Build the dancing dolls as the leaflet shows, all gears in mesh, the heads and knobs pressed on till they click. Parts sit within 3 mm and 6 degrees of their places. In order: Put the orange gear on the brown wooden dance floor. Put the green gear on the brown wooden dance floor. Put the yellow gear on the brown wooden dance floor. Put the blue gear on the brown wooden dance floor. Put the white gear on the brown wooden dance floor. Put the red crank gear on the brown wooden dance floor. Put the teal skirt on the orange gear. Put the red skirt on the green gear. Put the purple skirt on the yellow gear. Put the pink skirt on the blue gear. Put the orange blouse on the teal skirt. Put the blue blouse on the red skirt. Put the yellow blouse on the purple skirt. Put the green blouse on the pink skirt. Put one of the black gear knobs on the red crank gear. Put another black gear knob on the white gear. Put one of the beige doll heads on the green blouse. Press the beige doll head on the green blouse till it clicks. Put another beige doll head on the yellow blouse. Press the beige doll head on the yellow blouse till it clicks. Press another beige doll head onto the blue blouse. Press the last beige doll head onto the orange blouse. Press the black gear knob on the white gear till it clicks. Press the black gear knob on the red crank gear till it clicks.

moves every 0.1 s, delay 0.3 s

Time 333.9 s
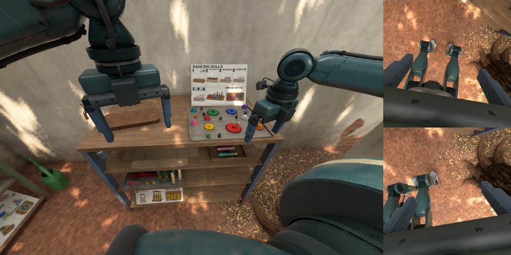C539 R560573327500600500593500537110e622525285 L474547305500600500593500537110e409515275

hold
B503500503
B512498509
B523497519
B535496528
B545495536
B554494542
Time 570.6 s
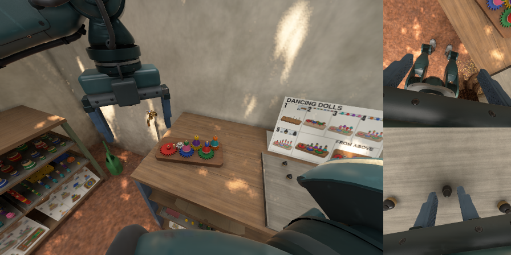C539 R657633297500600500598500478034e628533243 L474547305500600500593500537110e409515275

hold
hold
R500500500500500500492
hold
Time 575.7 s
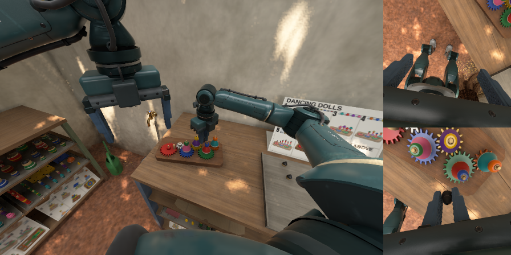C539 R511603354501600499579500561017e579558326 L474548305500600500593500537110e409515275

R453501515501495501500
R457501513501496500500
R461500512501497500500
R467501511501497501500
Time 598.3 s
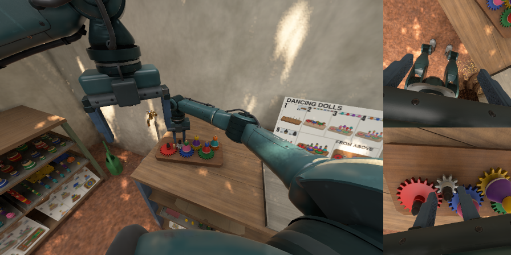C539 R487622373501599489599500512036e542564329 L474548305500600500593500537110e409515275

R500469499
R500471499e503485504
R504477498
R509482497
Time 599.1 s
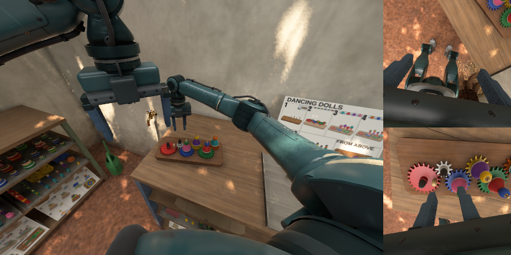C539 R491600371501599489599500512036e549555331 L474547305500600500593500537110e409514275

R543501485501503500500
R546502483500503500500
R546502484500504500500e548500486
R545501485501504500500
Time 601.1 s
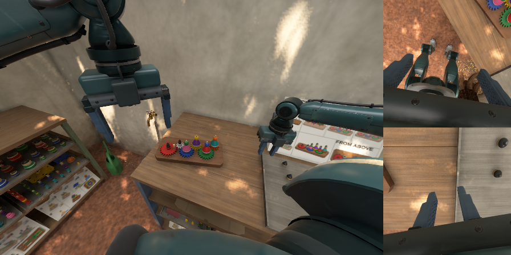C539 R583609337499600498599500484036e625537280 L474548305500600500593500537110e409515275

R538512486501502500500
R534514489
R526520491
R518525494
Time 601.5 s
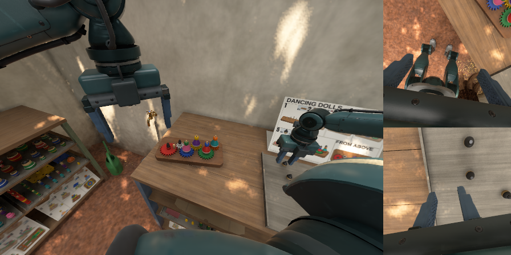C539 R601614330500600500598500479036e627529268 L474547305500600500593500537110e409515275

R510526496
R503524499
R501520500
R500516500
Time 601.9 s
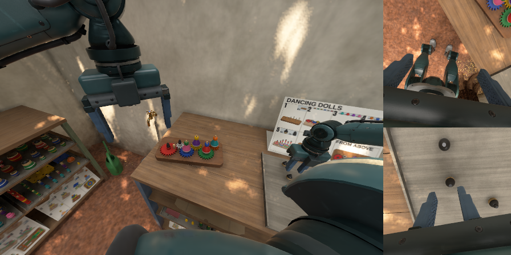C539 R611623326499600500598500479036e627527265 L474547305500600500593500537110e409515275

R501514500
R501514501
R501511501
R501506501500501500500
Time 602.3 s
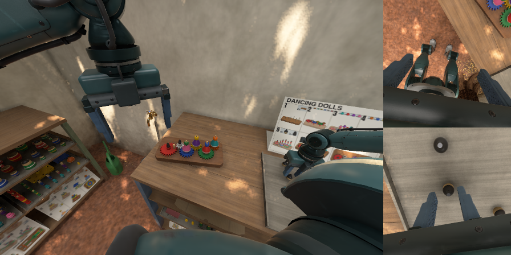C539 R611632326500600500598500479036e627529269 L474547305500600500593500537110e409515275

R500503500
hold
R500500500
R500499500500500500492
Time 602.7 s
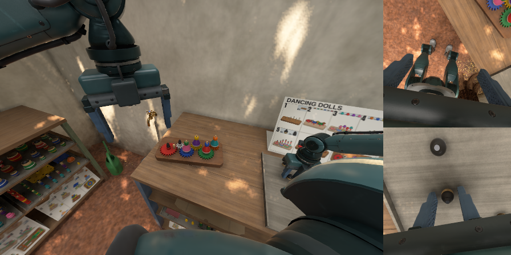C539 R612636326500600500597500478036e627531272 L474547305500600500593500537110e409515275

hold
hold
hold
hold
hold
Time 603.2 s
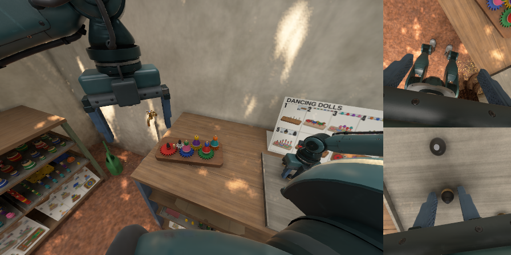C539 R612636326500600500597500478036e627531272 L474547305500600500593500537110e409515275

R500500500500500500492
hold
R500500500500500500492
hold
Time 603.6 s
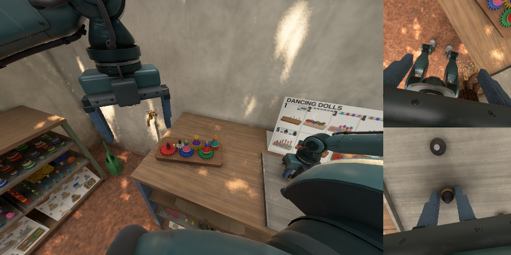C539 R612636326500600500597500478021e627531272 L474547305500600500593500537110e409515275

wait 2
R500498500
R500494500
R500487499500499500500
R500480498
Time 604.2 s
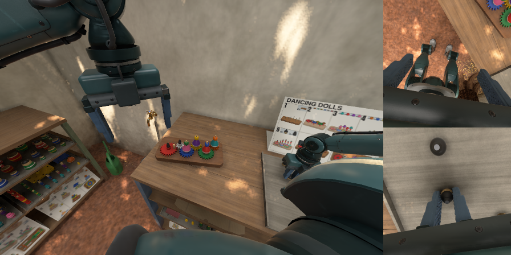C539 R612636326500600500597500478020e627531272 L474547305500600500593500537110e409515275

R499473500500499500500e502493485
R497468501
R491467502500498500500
R482470503
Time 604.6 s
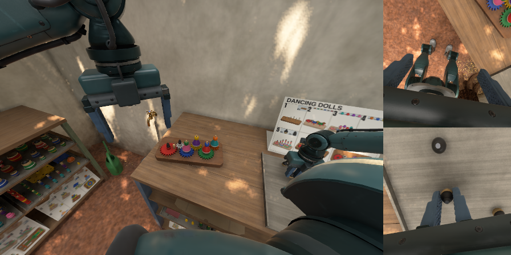C539 R612629326500600500598500479020e627528267 L474548305500600500593500537110e409515275

R471476504499498500500
R463480504499498500500
R457483505500497500500
R454486507500497501500
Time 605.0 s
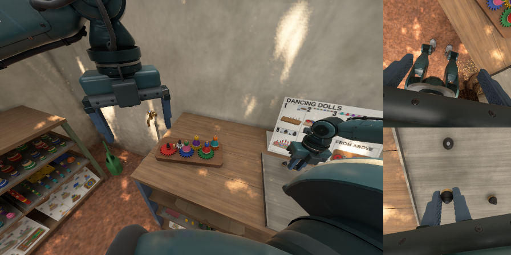C539 R606616327500600500598500481020e627526264 L474548305500600500593500537110e409515275

R453488508500497501500
R452488510500497500500
R451489511500496500500
R451490511500496501500
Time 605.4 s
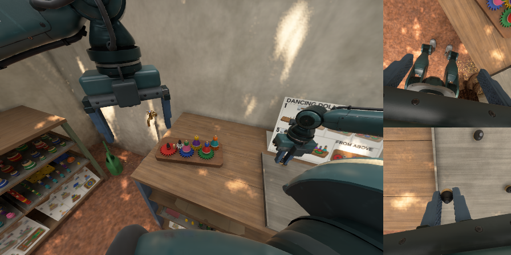C539 R588609330500600500599500485020e627531272 L474548305500600500593500537110e409515275

R452490511500497501500
R454491511500497500500
R454493513500497500500
R455495515500497500500
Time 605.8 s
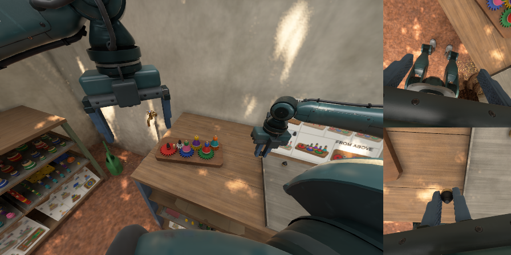C539 R569604334499600500599501490020e624539283 L474548305500600500593500537110e409515275

R455495516500497500500
R456495516501496500500e465516535
R456497515501496500500
R454499515500497501500
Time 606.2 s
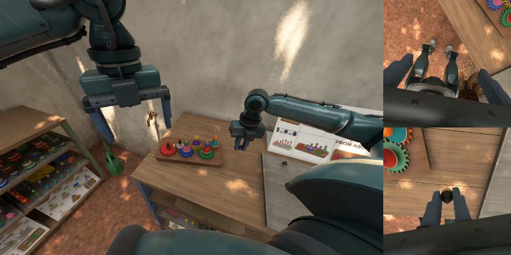C539 R550601340500600499600500494020e614551301 L474548305500600500593500537110e409515275

R453501516500498501500
R455501518501498500500
R457500518501497500500
R458499518
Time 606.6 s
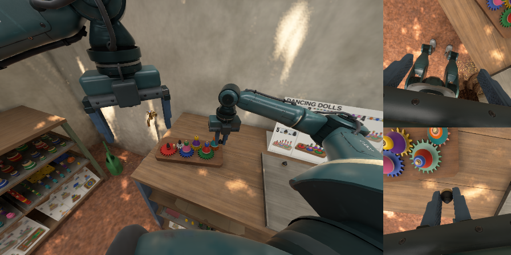C539 R528600348499600499600501499020e593560319 L474548305500600500593500537110e409515275

R462499518500498501500
R468501516
R473503513
R478506510501499500500
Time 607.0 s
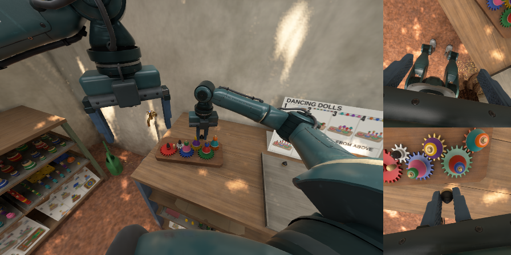C539 R510600356499600499600501503020e575561327 L474548305500600500593500537110e409515275

R484509507
R490512504
R495513502
R498512502
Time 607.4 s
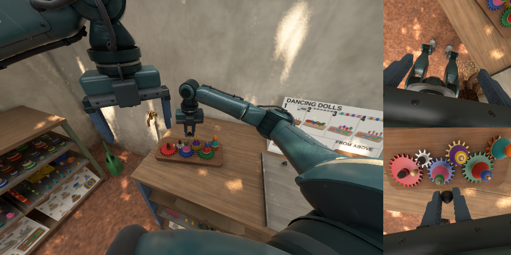C539 R500601361499600499600501504020e566561329 L474548305500600500593500537110e409515275

R499509501e501500500
R500506500
hold
hold
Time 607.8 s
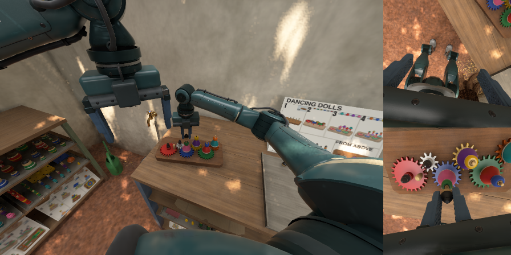C539 R497607362499600500600501504020e563563329 L474548305500600500593500537110e409515275

hold
R499502499
R499503498
R499504499
R500504500
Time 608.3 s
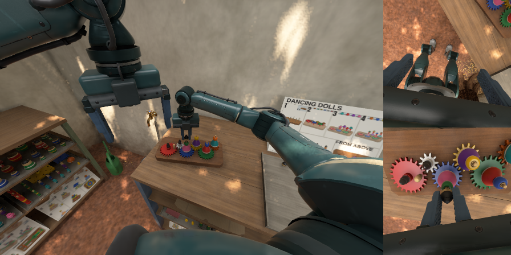C539 R497608362499600500600501504020e563563329 L474548305500600500593500537110e409515275

R500504500
R499503499
hold
hold
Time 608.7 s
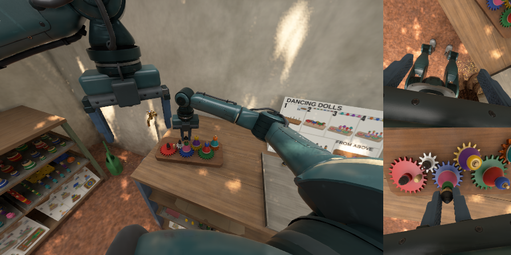C539 R496609362499600500600501504020e563564329 L474548305500600500593500537110e409515275

R499503499
hold
R499503500
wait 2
R499504499
R499505499
R500506499
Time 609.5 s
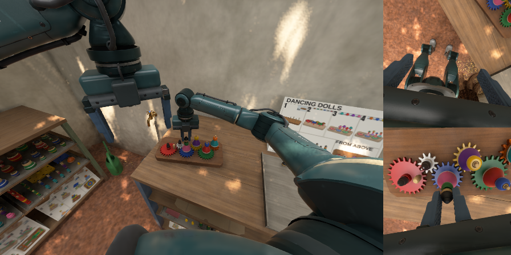C539 R496610362499600500600501504020e563564329 L474548305500600500593500537110e409515275

R500507499
R500508499
R500508499
R500507499
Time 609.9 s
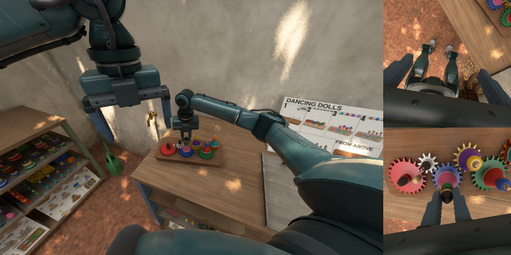C539 R496610362499600500600501504020e564564329 L474548305500600500593500537110e409515275

R500507500
R500508500
hold
hold
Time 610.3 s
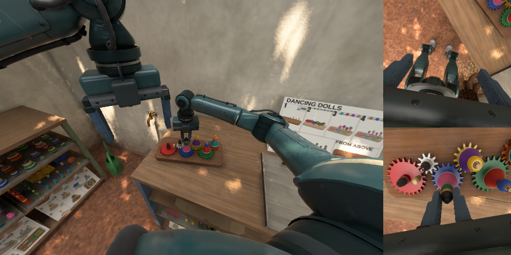C539 R496611362499600501600501504020e564564329 L474548305500600500593500537110e409515275

hold
R500505500
R500503500
R500502500
R500500500
R500498500
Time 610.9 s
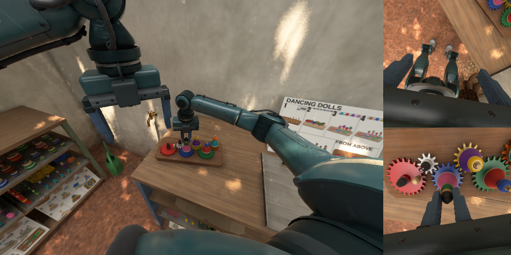C539 R496611362499600500600501504020e563565329 L474548305500600500593500537110e409515275

R500496499
hold
hold
hold
R500495500
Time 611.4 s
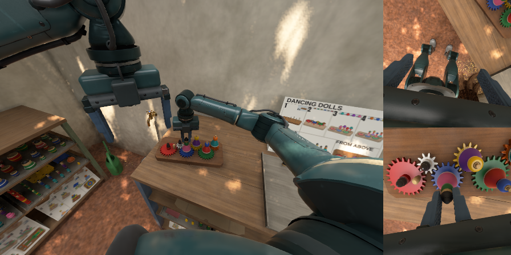C539 R497611362499600500600501504020e564564328 L474548305500600500593500537110e409515274

hold
R500495500
hold
hold
hold
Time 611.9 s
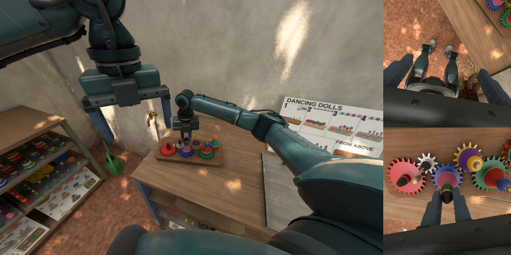C539 R497611362499600500600501504020e563564328 L474548305500600500593500537110e409515274

R500496500
R500494500
R500494500
R500496500
R500498500
